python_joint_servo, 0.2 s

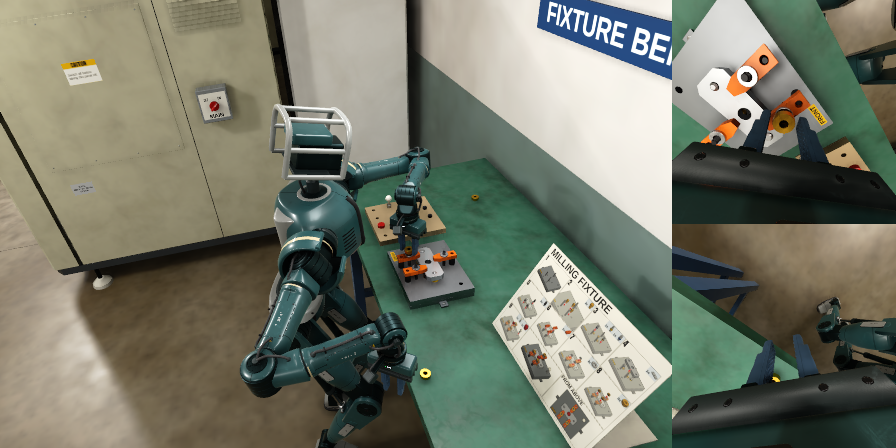R joints 123 107 -118 129 85 -99 -47, 271 -429 66, -1 0 -100, -95 32 1, 27. L joints 88 30 -80 130 94 -99 -23, 298 74 107, 1 1 -100, -84 55 0, 37. Torso joints 365. Base. Camera 344 -1155 1085, -18 80 -57, 98 15 -11
right.servo_j([2.140, 1.872, -2.056, 2.251, 1.489, -1.725, -0.828])
right.gripper.move(0.027)
left.servo_j([1.529, 0.527, -1.398, 2.269, 1.636, -1.719, -0.404])
left.gripper.move(0.037)
torso.move(0.365)
base.move(0.000, 0.000, 0.000)

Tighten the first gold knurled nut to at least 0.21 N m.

right.servo_j([2.141, 1.871, -2.053, 2.251, 1.491, -1.728, -0.828])
left.servo_j([1.542, 0.530, -1.406, 2.268, 1.645, -1.707, 0.063])
torso.move(0.363)
